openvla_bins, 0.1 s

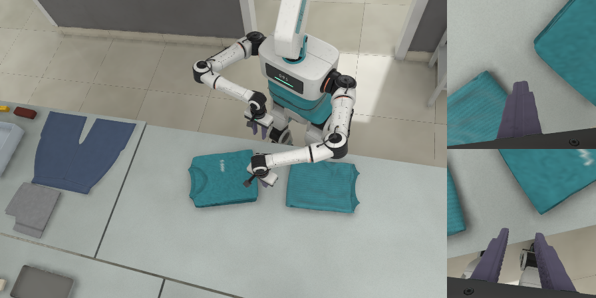R 177 -72 1728, 12 51 85, -79 -46 39, 40. L 194 162 1634, 21 41 89, -79 -47 40, 0. Base. Camera 2540, -18 -44 -88

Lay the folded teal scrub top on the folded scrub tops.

134 132 127 127 127 123 100 132 129 128 125 128 124 80 128 128 128
